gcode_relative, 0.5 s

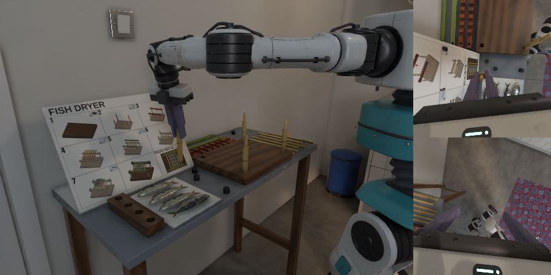R 340 -271 263, 0 0 -100, -77 -64 0, 128. L 349 594 155, 18 -18 -97, -73 -69 -1, 16. Base. Camera -481 731 412, 92 -25 -31, -27 -96 0

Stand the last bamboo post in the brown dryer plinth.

T2 G91 G1 X63.3 Y-86.9 Z-10.1 A-0.1 B0.0 C-14.5 S0.4
